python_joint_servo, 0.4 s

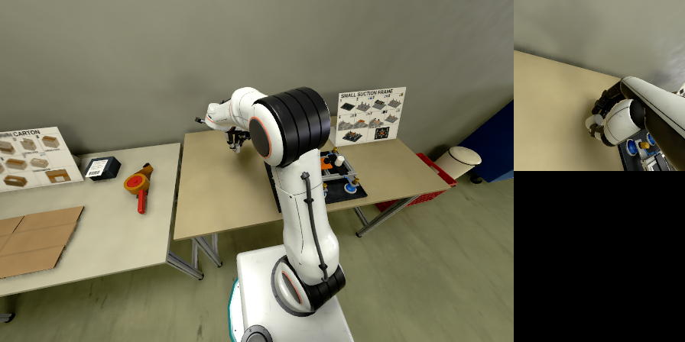R joints -19 22 101 -58 48 71, 694 122 116, 1 1 -100, 83 -55 0, 22, tips 22 44 176, 34 87 178, 9 88 178, -15 61 79, -31 60 72. Torso joints 514. Base. Camera 17 143 725, 62 -12 -78, -19 -98 0
arm.servo_j([-0.331, 0.389, 1.755, -1.017, 0.844, 1.241])
arm.gripper.move(0.022)
arm.move_thumb(0.022, 0.044, 0.176)
arm.move_index(0.034, 0.087, 0.178)
arm.move_middle(0.009, 0.088, 0.178)
arm.move_ring(-0.015, 0.061, 0.079)
arm.move_little(-0.031, 0.060, 0.072)
torso.move(0.514)
base.move(0.000, 0.000, 0.000)

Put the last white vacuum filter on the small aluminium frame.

arm.servo_j([-0.222, 0.180, 1.998, -0.996, 0.751, 1.194])
arm.gripper.move(0.008)
arm.move_thumb(0.022, 0.061, 0.171)
arm.move_index(0.033, 0.078, 0.175)
arm.move_middle(0.008, 0.079, 0.175)
arm.move_ring(-0.015, 0.062, 0.079)
